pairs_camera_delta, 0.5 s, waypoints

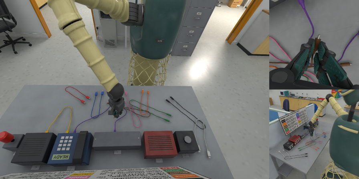R -110 153 784, -6 64 77, -80 -49 35, 11. Base. Camera 1593, 6 -64 -77

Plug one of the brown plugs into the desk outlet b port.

position x=+20 y=+49 z=-16 rotation rx=+1.4 ry=-18.6 rz=-22.3 grip=-11 | base forward=+0 left=+0 turn_left=+0.0
